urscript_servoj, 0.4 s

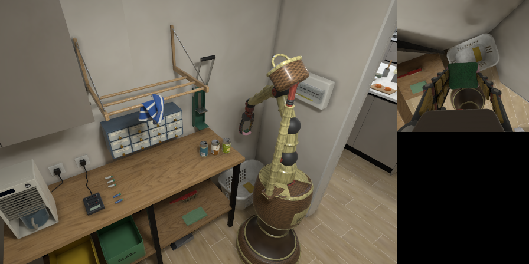R joints 13 9 23 101 0 40 4, 571 -123 927, 10 -3 -99, -29 -96 0, 71. Torso joints 140. Camera -699 1149 2130, 70 -43 -57, -53 -85 0
servoj([0.2235, 0.1633, 0.4028, 1.7594, -0.0058, 0.7057, 0.0734])
rq_move(118)
set_torso([0.140])

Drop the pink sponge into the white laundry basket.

servoj([0.2953, 0.3216, 0.4793, 1.6939, 0.0048, 0.5474, 0.0009])
rq_move(121)
